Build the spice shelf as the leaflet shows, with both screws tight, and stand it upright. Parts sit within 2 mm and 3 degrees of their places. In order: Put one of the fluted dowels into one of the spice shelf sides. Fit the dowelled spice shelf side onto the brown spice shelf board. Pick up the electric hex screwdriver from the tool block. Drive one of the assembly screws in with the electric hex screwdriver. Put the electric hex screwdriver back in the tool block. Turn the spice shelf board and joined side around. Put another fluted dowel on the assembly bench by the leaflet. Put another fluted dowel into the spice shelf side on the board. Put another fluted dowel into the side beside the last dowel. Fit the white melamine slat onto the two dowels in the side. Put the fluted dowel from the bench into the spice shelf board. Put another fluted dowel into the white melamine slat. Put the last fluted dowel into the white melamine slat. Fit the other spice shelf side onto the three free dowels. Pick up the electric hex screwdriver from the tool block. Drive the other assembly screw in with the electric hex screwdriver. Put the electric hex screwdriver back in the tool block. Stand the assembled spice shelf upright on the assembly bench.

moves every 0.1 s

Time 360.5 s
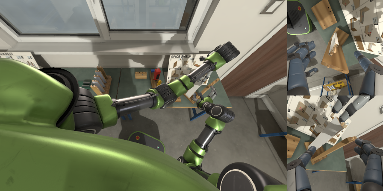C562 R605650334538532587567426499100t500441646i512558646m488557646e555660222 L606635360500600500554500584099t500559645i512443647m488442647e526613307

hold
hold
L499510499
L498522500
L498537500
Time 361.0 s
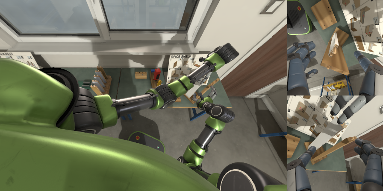C562 R605650334538532587567426499100t500441646i512558646m488557646e555660222 L606638360500600500554500584099t500559645i512443647m488442647e526614306

L497545501
L498550500
L498549500
L499540499
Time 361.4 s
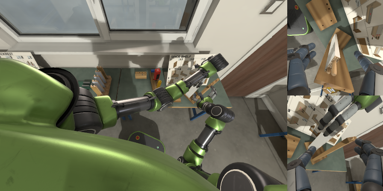C562 R605650334538532587567426499100t500441646i512558646m488557646e555660222 L606653360500600500554500584099t500559645i512443647m488442647e523619305

L498530499
L498522498
L498518498
L497518498
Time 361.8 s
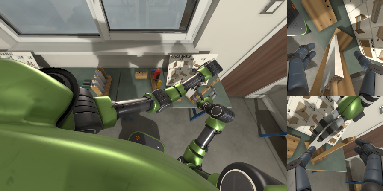C562 R605650335538532587567426499100t500441646i512558646m488557646e555660222 L606661360500600500554500584099t500559645i512443647m488442647e522621304

L497521498
L497524498
L497526497
L496528497
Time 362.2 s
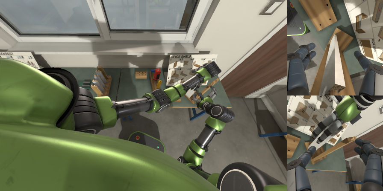C562 R606650335538532587567426499100t500441646i512558646m488557646e556660223 L607663361501600501554499584099t500559645i512443647m488442647e522621305

L496530496
L495529496
L495528496
hold
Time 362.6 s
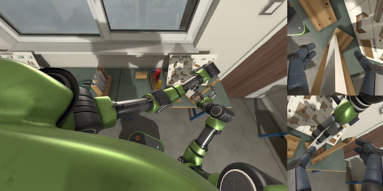C562 R606649335538532587567426499100t500441646i512558646m488557646e556660223 L607664361502600501554498584099t500559645i512443647m488442647e522622305

hold
hold
L496516497t500504501i500496500m500496500
L497506498t500513501i500487500m500487500
L498494499t500516500i500485500m500484499
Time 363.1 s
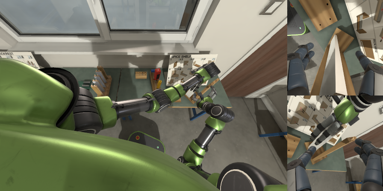C562 R606650335538532587567426499100t500441646i512558646m488557646e556660223 L606664361501600500554500584115t500567646i512435647m488435647e522621305

L498481499i500488499m500488499
L499461499i500494500
L499442499i500498500
L498432498
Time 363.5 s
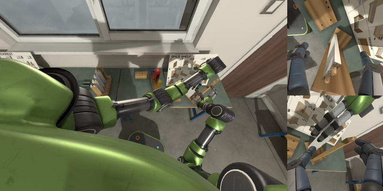C562 R605649334538532587567426499100t500441646i512558646m488557646e555660222 L606652360500600500554500584126t500576645i512426646m488426646e522620304

L498432498
L499441499
L498454500
L495474500499499500500
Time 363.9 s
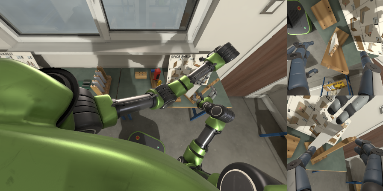C562 R605650334538532587567426499100t500441646i512558646m488557646e555660222 L606635360500600500554500584126t500576645i512426647m488426646e526613306

L490491500500497500500
L480513499500494500500
L471532499500491500500
L460551499500487500500
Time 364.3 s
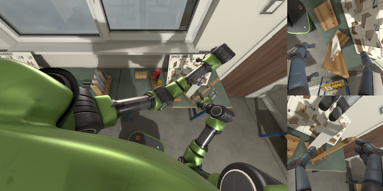C562 R605650334538532587567426499100t500441646i512558646m488557646e555660222 L600639360500600500548500588126t500576645i512426647m488426646e524617306

L451564498500484500500
L446571498500482500500
L444574498500481500500
L444575498500481501500
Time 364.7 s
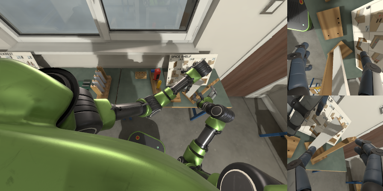C562 R605650334538532587567426499100t500441646i512558646m488557646e555660222 L584661359501600500530500595126t500576645i512426647m488426646e511633301

L443575497500481501500
L444573497500481501500
L447570496500482500500
L457561496500485500500
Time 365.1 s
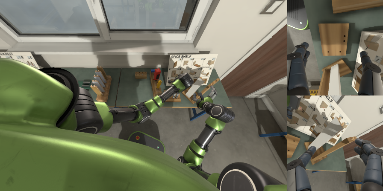C562 R605650334538532587567426499100t500441646i512558646m488557646e555660222 L567684359500600500510500599126t500576645i512426647m488426646e497645295

L467552497500489500500
L480543498500493500500
L489536498
L495525499
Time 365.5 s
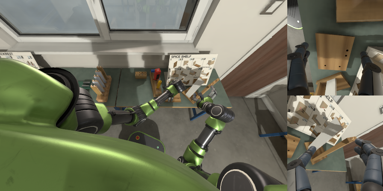C562 R605650334538532587567426499100t500441646i512558646m488557646e555660222 L561698358500600500502500600126t500576645i512426647m488426646e490650292

hold
hold
L499501499
hold
hold
